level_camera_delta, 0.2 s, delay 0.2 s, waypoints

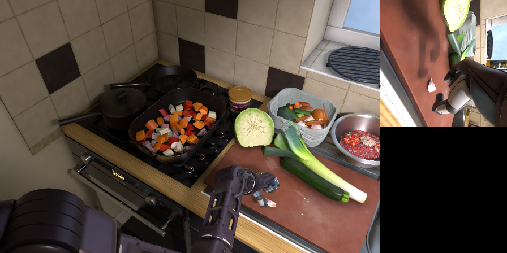R 197 791 531, 50 83 -25, 44 0 90, 18, tips 14 17 90, 14 61 91, 5 36 62, -8 34 55, -18 33 50. Camera 1741, -3 68 73, 100 4 0

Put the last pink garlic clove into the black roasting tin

R515533502500500500491t500502500i500499500m500500500r500500500l500500500
